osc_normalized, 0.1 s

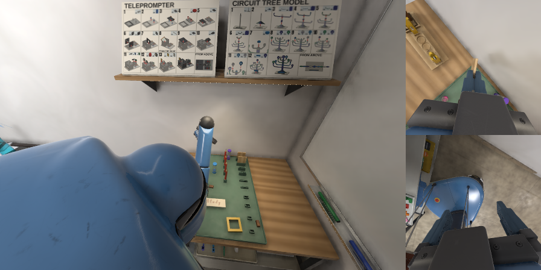R 227 -214 787, 0 0 -100, 0 -100 0, 94. L 418 707 1023, 13 56 -82, 98 4 19, 4. Base. Head 60 35. Camera 74 76 1550, 41 71 -57, 87 -50 0

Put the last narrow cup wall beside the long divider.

[0.000, 0.000, 0.000, 0.000, 0.000, 0.000, -1.00, -0.121, 0.088, -0.003, -0.010, 0.061, -0.099, 1.00, 0.000, 0.000, 0.000, 0.000, 0.000]
